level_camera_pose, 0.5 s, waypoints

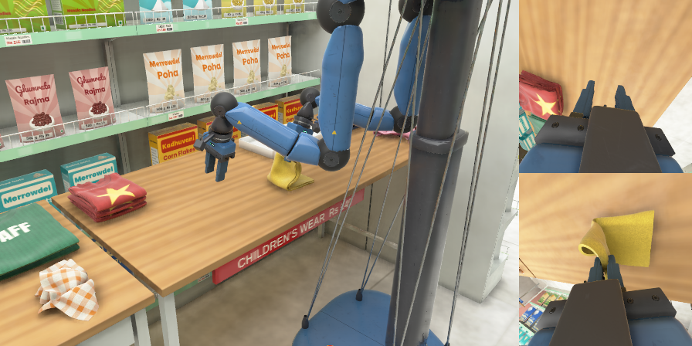R 102 561 1422, -32 91 -25, 71 41 57, 12. L -140 511 1189, -18 97 19, 68 26 -69, 40. Base. Camera 1454, -1 40 92, 100 1 0
R526640605468591475571541557012 L465628547482597519568526431040 B500500500

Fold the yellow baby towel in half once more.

R529644608463588471569547555006 L465628547482596519568526431040 B500499500
